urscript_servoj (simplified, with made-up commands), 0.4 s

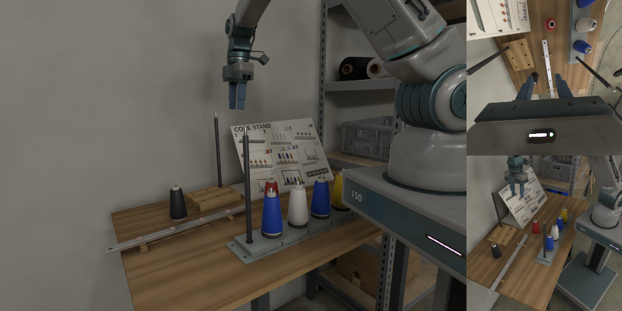R joints 8 33 -65 99 39 71 80, 367 -386 356, 10 5 -99, -28 96 2, 44. Torso joints 613. Base. Camera 534 410 392, -18 -96 -23, -98 20 -5
servoj([0.1415, 0.5807, -1.1343, 1.7236, 0.6744, 1.2393, 1.3997])
rq_move(153)
set_torso([0.613])
set_base([0.000, 0.000, 0.0000])

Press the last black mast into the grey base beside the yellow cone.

servoj([0.4580, 0.7829, -1.0350, 1.3496, 0.7975, 1.4018, 1.4620])
set_base([0.000, 0.000, -0.0001])
